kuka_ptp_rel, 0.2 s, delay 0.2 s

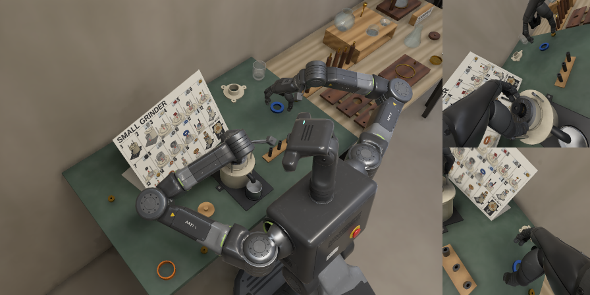R joints 97 75 -68 123 -97 74 -151, 455 -274 948, -1 1 -100, 93 36 0, 70, tips 15 5 125, 24 90 125, 6 91 125, -10 40 66, -21 39 59. L joints 98 26 -65 128 69 -96 64, 389 3 961, 0 1 -100, -84 54 1, 55, tips 16 -10 124, 24 -80 125, 6 -80 125, -10 -42 56, -22 -42 51. Torso joints 179. Base. Camera -160 529 2078, 44 -37 -82, -65 -76 -1

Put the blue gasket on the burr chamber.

R: PTP_REL {A1 -3.23, A2 -0.41, A3 -1.58, A4 -5.40, A5 -3.62, A6 -3.83, A7 -0.20}
R: GRIP(72.3)
L: PTP_REL {A1 -0.08, A2 5.66, A3 3.78, A4 0.76, A5 4.06, A6 -0.25, A7 -3.71}
L: GRIP(68.7)
L: SET_thumb({thumb_x -1.0, thumb_y -0.9, thumb_z 0.1})
L: SET_ring({ring_x 0.0, ring_y 3.1, ring_z 1.6})
L: SET_little({little_x 1.0, little_y 1.2, little_z 3.5})
